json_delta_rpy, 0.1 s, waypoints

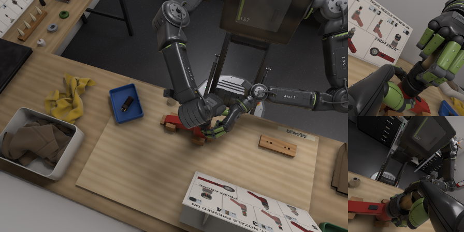R 491 -69 204, 0 0 -100, -95 31 0, 47, tips 12 14 124, 24 77 125, 7 75 125, -10 42 56, -22 42 51. L 491 -67 128, 28 -90 -34, -96 -29 0, 53, tips 15 -13 124, 24 -80 126, 6 -82 125, -10 -43 56, -22 -42 51. Camera 857 -14 962, -38 -19 -91, -36 93 -4

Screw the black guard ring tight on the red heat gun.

{"right": {"position": {"x": -0.7, "y": 0.9, "z": -1.7}, "rotation": {"roll": 0.4, "pitch": 0.1, "yaw": -9.0}, "grip": 0.33, "thumb": {"thumb_x": 8.6, "thumb_y": 36.0, "thumb_z": -9.0}, "index": {"index_x": -2.3, "index_y": -16.6, "index_z": -3.7}, "middle": {"middle_x": -1.3, "middle_y": -16.1, "middle_z": -5.9}, "ring": {"ring_x": -0.1, "ring_y": 0.2, "ring_z": -0.1}, "little": {"little_x": 0.5, "little_y": -0.4, "little_z": 0.3}}, "left": {"position": {"x": -0.1, "y": -1.0, "z": -0.5}, "rotation": {"roll": -0.1, "pitch": -0.3, "yaw": -0.7}, "grip": 0.40, "thumb": {"thumb_x": 1.4, "thumb_y": -20.6, "thumb_z": -3.2}, "index": {"index_x": -0.5, "index_y": 10.1, "index_z": -1.5}, "middle": {"middle_x": 0.1, "middle_y": 10.6, "middle_z": -2.4}, "ring": {"ring_x": -0.1, "ring_y": -0.2, "ring_z": -0.1}, "little": {"little_x": 0.5, "little_y": 0.4, "little_z": 0.9}}}
